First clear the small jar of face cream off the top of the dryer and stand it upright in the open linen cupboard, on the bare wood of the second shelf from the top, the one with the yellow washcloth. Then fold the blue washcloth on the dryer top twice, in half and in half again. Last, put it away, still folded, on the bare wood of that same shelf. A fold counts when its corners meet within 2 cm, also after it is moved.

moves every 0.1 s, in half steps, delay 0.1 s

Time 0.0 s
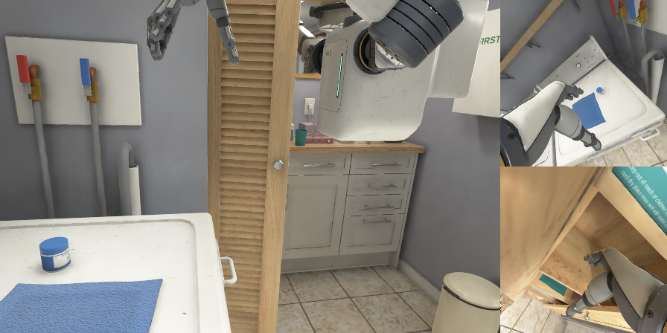C515 R452494527500600500402500481096t515488623i521606624m504606625r487607622l472604602e533450569 L475490382499600500598501518096t515512623i521394624m504394625r487393622l472396602e546481357

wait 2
Li501500500r500511501l500502501
Li502500500m501500500r500542494l502524507
Lm502500500r502564467l506554496
Li502500500r503553448l507562468
Lr502526452l504540454
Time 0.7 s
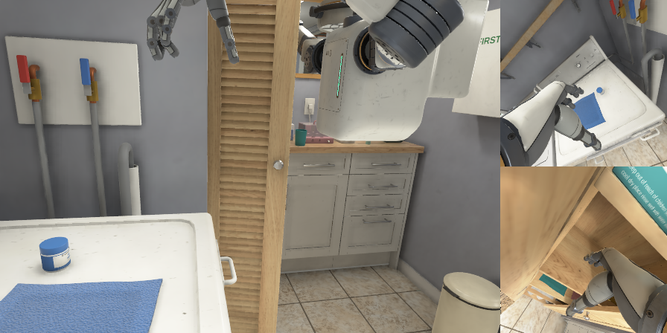C515 R452494527500600500402500481096t515488623i521606624m504606625r487607622l472604602e533450569 L475490382499600500598501518096t515512623i523395624m505394625r488435615l474421609e546481357

Ll502514464
hold
Lt500499500i500501500m500501500r500499497l501499493
L496504498502498500500t500488501i500515501m500512500
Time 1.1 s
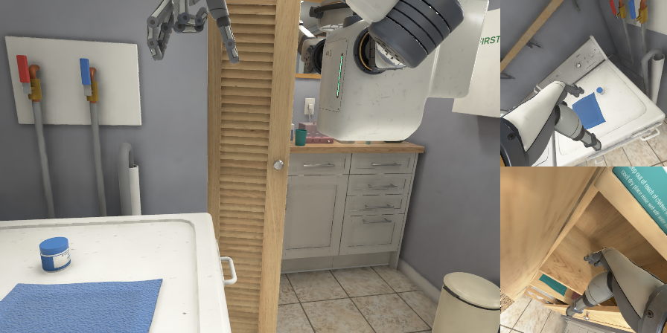C515 R452494527500600500402500481096t515488623i521606624m504606625r487607622l472604602e533450569 L475490382499600500598501518096t515512623i524395624m506394625r490461567l478462564e546481357

L490510497502496502500
L479520494504492504500t500486501i500512500m500512500
L469530490508488505500t500494500m500505500
L457542485515482507500t500496500m500505500
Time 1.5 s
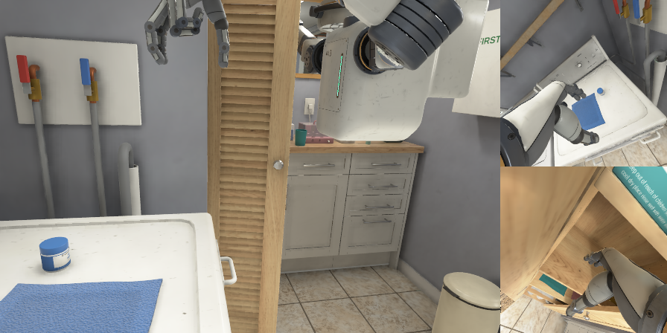C515 R452494527500600500402500481096t515488623i521606624m504606625r487607622l472604602e533450569 L472492381498600502598502522078t515500624i524409625m506406625r490460566l479461559e546482357

L444554480517478509500t500495500i500502500m500502500
L438560479517476511500t500499500i500500501m500502500
L434564479519474513500
L434566479519474513500i500499500
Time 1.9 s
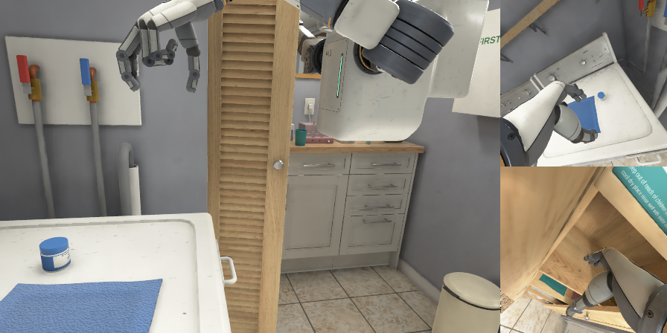C515 R452494527500600500402500481096t515488623i521606624m504606625r487607622l472604602e533450569 L461503377491599513593504537069t515495624i524411625m506409625r490460566l479461559e545487357

L438568479517474513500
L440572479515474515500
L440574481515476517500
L444578482513476517500
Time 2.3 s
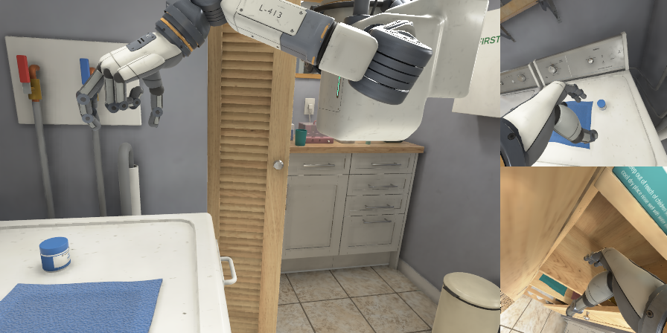C515 R452494527500600500402500481096t515488623i521606624m504606625r487607622l472604602e533450569 L446518373478595523584506554071t515496624i524410625m506410625r490460566l479461559e541495360

L446580482513476517500
L446580482511476517500e482536524
L448578482511478517500
L455570486511480515500
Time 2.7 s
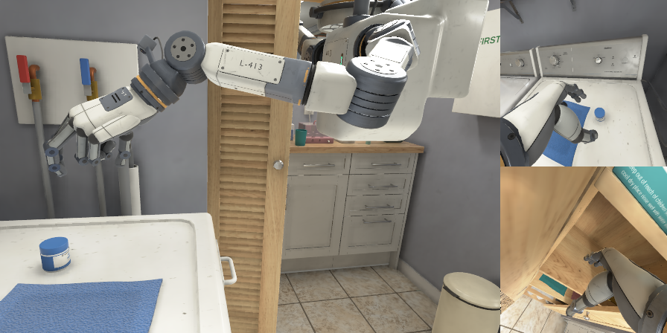C515 R452495527500600500402500481096t515488623i521606624m504606625r487607622l472604602e533450569 L432537369461588528571509570071t515496624i524410625m506410625r490460566l479461559e536505367

L463558489509482513500
L471540492505486510500
L484526495502492506500
L492514497502496504500
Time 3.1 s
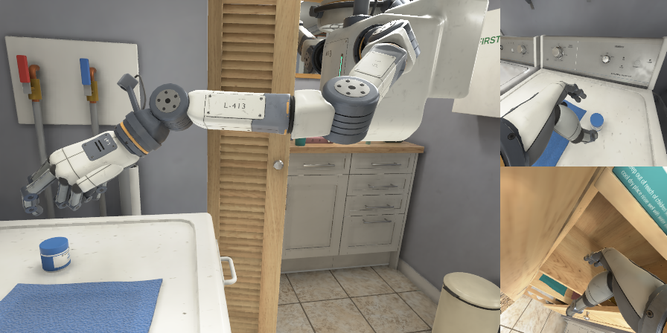C515 R452494527500600500402500481096t515488623i521606624m504606625r487607622l472604602e533450569 L425547367451583528562510578071t515496624i524410625m506410625r490460566l479461559e532510371

hold
hold
hold
L498506500t500494500i500505500m500505500
